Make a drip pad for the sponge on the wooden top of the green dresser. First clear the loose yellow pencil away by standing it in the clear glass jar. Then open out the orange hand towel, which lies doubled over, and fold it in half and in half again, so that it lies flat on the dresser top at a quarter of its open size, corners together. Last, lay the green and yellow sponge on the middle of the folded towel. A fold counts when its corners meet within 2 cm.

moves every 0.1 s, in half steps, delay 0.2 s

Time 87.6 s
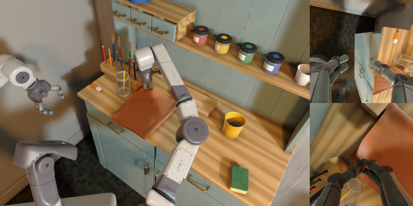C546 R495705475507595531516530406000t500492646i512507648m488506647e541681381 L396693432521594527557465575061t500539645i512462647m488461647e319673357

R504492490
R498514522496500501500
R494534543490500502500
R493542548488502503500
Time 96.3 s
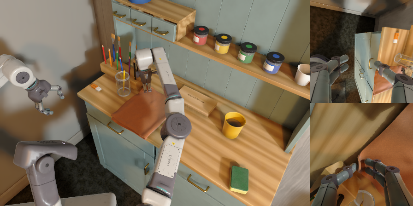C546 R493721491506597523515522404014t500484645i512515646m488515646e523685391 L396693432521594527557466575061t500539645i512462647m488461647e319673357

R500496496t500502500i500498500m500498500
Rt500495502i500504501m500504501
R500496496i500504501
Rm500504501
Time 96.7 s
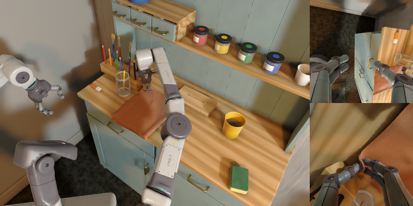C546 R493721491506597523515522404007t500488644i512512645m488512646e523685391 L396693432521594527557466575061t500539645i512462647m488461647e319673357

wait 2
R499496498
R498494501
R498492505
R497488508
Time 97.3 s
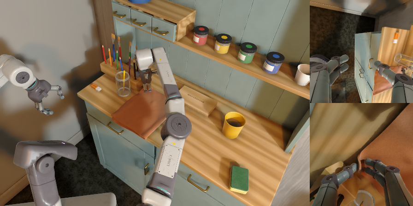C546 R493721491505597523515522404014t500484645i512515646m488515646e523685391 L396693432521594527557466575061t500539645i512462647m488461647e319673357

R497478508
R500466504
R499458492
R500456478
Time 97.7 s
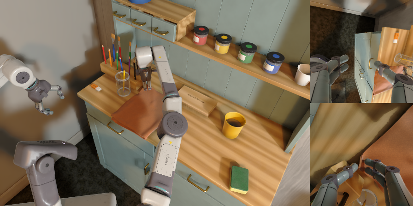C546 R492718494505597523515522404014t500484645i512515646m488515647e517682392 L396693432521594527557466575061t500539645i512462647m488461647e319673357

R501464470
R501472465
R501482470
R500490478
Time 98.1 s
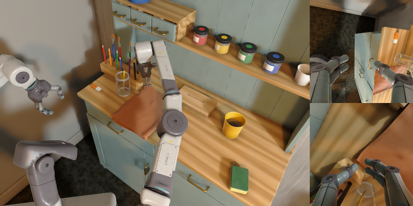C546 R493711491506597524515523404014t500484645i512515646m488515647e520680391 L396693432521594527557465575061t500539645i512462647m488461647e319673357

R499494487
R500496494
hold
hold
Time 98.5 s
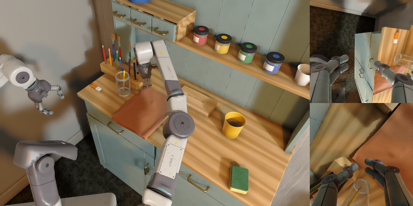C546 R493708486506597524515523404014t500484645i512515646m488515647e525680389 L396693432521594527557466575061t500539645i512462647m488461647e319673357

R499498492500504500500t500494500i500506500m500506500
R500498483498506501500t500488500i500512500m500512500
R500500472497512503500t500484500i500516500m500516500
R499500460495518504500t500482500i500518500m500518500
R501502450495524504500t500482500i500519500m500519500
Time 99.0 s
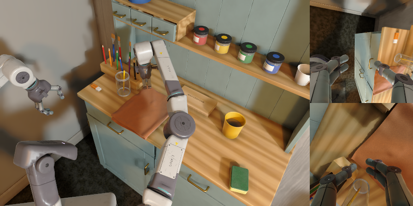C546 R493709485506597523512522403024t500478645i512520646m488520647e526680389 L396693432521594527557466575061t500539645i512462647m488461647e319673357

R504502445495526504500t500482500i500519500m500519500
R509504447493528505500t500486500i500515500m500514500
R513504447491530506500
R519506449491530506500i500504500e525506488
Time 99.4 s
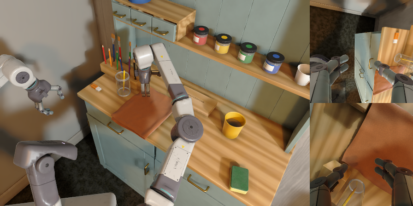C546 R493710475506598519496519402068t500457646i512542646m488542647e534682386 L396693432521594527557465575061t500539645i512462647m488461647e319673357

R523506450491530506500t500499500i500501500m500502500
R525504449493530505500
R525506449493532505500
R525506449492532507500
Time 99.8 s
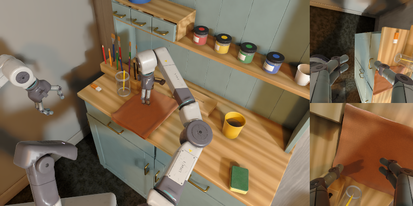C546 R497711465506599512473514405084t500449646i512550646m488550647e542684382 L396693432521594527557465575061t500539645i512462647m488461647e319673357

R525504449492530507500
R525504449491530506500
R524506452493530505500
R521504455493528505500
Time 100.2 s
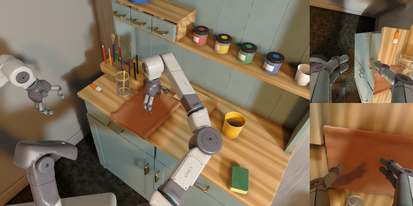C546 R502713454503600507451507413085t500449646i512550646m488550647e550687376 L396693432521594527557466575061t500539645i512462647m488461647e319673357

R519502460493526505500
R512502471495518504500
R508500482496510501500
R503498490
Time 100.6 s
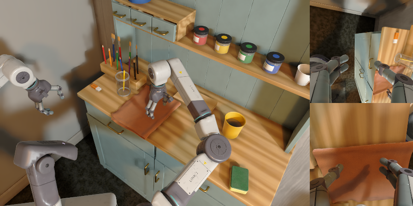C546 R507715445501600502434502425085t500449646i512550646m488550647e557689371 L396693432521594527557466575061t500539645i512462647m488461647e319673357

hold
hold
hold
hold
hold
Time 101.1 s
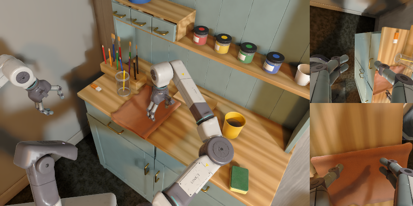C546 R508715443500600500431500428085t500449646i512550646m488550647e558690369 L396693432521594527557466575061t500539645i512462647m488461647e319673357

hold
R497496499
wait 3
R504508494
R507518491
R509524490
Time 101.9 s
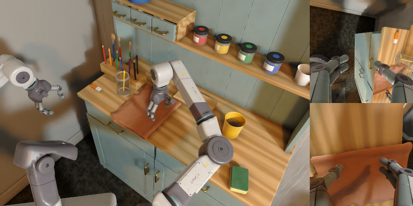C546 R508715443500600500431500428085t500449646i512550646m488550647e558690369 L396693432521594527557466575061t500539645i512462647m488461647e319673357

R508522493
R506514493
R505504491
R505498491
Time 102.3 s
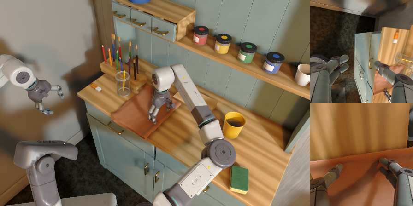C546 R510721441500600500431500428085t500449646i512550646m488550647e561692367 L396693432521594527557466575061t500539645i512462647m488461647e319673357

R509496490
R511496489
R509496490
R507496491
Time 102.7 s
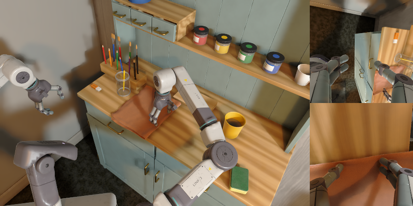C546 R512722440500600500431500428085t500449646i512550646m488550647e562693365 L396693432521594527557466575061t500539645i512462647m488461647e319673357

R504496494
hold
R499496496
hold
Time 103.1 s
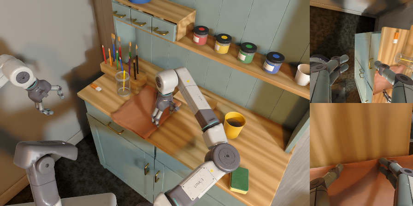C546 R514722439500600500431500428085t500449646i512550646m488550647e563693364 L396693432521594527557466575061t500539645i512462647m488461647e319673357

hold
R499488498t500497500i500502500m500502500
R498478501502498499500t500492500i500508500m500508500
R494468507501492497500t500489500i500511500m500511500
R491466514498484494500i500509500
R488474524495476493500e465472536
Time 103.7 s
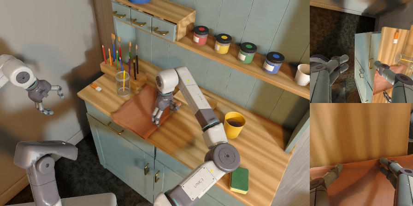C546 R514719439500600500432500427094t500444646i512555647m488555647e562692365 L396693432521594527557466575061t500539645i512462647m488461647e319673357

R487484531496470491500e462466535
R486488534496468491500e460468533
R485490532496466489500e456470535
R486490534497466488500e455470533
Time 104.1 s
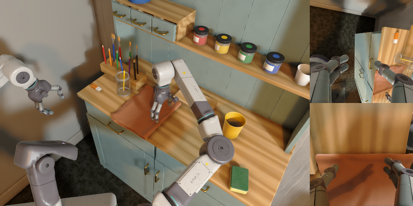C546 R512715444505600498444501417106t500438646i512561647m488561647e557687370 L396693432521594527557466575061t500539645i512462647m488461647e319674357

R486492534498466490500e454468531
R486492534496466491500
R485490532496468491500
R486494534496466489500
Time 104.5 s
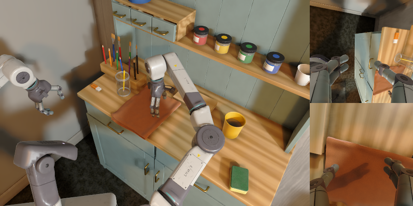C546 R509714453514599497470501405107t500437646i512561647m488561647e547678377 L396693432521594527557466575061t500539645i512462647m488461647e319673357

R486494536497466488500
R488494539497466488500
R489496541496466491500
R490500545496466491500
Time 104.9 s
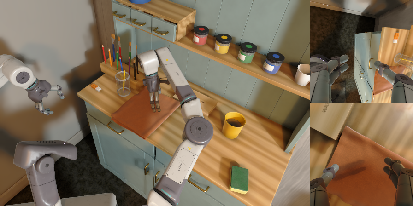C546 R506713461523597498495499400107t500437646i512561647m488561647e537676382 L396693432521594527557466575061t500539645i512462647m488461647e319673357

R491504547498466490500
R489504548498466490500
R492504549497466488500
R492504549496466489500
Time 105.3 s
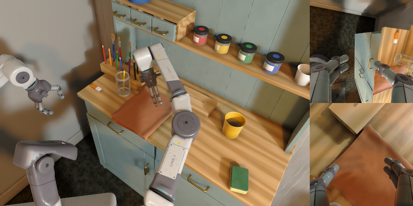C546 R504714472530596502520495402107t500437646i512561647m488561647e526675387 L396693432521594527557466575061t500539645i512462647m488461647e319673357

R492504549496466491500
R492502544498468490500
R493502537499472492500
R494500524500480494500
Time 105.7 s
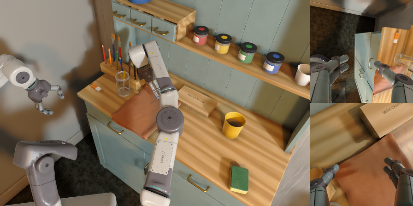C546 R503715483535593506543489411107t500437646i512561647m488561647e512675391 L395693432521594527557466575061t500539645i512462647m488461647e319673357

R498500512500488496500
hold
hold
R501496493500500500500
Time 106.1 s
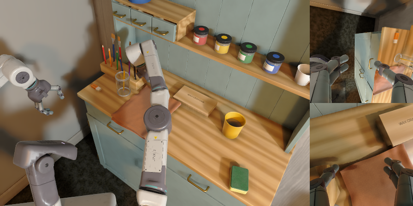C546 R502716489538592510554486417107t500437646i512561647m488561647e506676393 L395693432521594527557465575061t500539645i512462647m488461647e319673357

hold
R500498494
hold
hold
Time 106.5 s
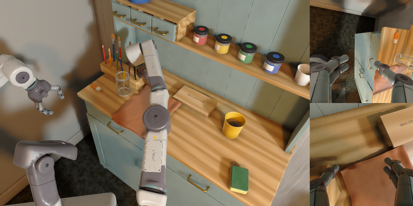C546 R502716489538592510554486417107t500437646i512561647m488561647e505676393 L395693432521594527557465575061t500539645i512462647m488461647e319673357

R500506494
R500516494
R499524496
R499528496
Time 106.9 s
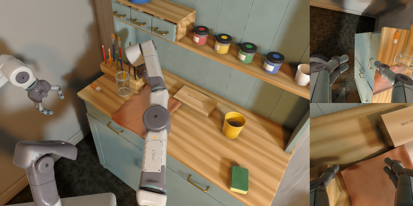C546 R502718489538592510554486417107t500437646i512561647m488561647e506677393 L395693432521594527557465575061t500539645i512462647m488461647e319673357

R498522490
R499510481
R499502477
R501498476
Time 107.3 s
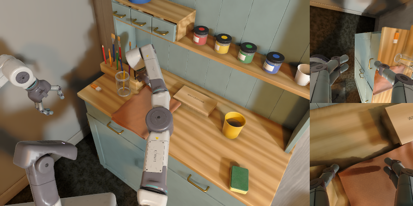C546 R502722489538592510554487417108t500437646i512561647m488561647e508679393 L395693432521594527557465575061t500539645i512462647m488461647e319673357

R502494478
R502492478
R503492475499500498500
R506492476
